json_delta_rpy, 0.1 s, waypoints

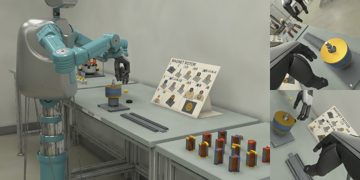R 411 -230 213, 0 0 -100, 64 77 0, 29, tips 15 16 124, 15 77 126, 7 43 74. L 410 28 153, -2 1 -100, -28 96 1, 65, tips 15 -8 125, 21 -86 125, 4 -89 125. Base. Camera 430 -2204 551, 2 98 -20, 100 -2 1

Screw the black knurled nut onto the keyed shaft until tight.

{"right": {"position": {"x": -0.1, "y": 0.1, "z": 0.0}, "rotation": {"roll": -0.4, "pitch": 0.0, "yaw": 0.2}, "thumb": {"thumb_x": -0.5, "thumb_y": -0.2, "thumb_z": 0.0}, "index": {"index_x": 0.0, "index_y": -0.2, "index_z": 0.0}, "middle": {"middle_x": -0.8, "middle_y": 0.9, "middle_z": -0.6}}, "left": {"position": {"x": 28.4, "y": 50.9, "z": -54.9}, "rotation": {"roll": -0.1, "pitch": -0.5, "yaw": 10.5}, "grip": 0.60, "thumb": {"thumb_x": 0.0, "thumb_y": -3.1, "thumb_z": 0.1}, "index": {"index_x": 0.0, "index_y": 4.0, "index_z": 0.0}, "middle": {"middle_x": -1.0, "middle_y": 3.6, "middle_z": 0.0}}, "base": {"forward": 0.0, "left": -0.2, "turn_left": 0.0}}
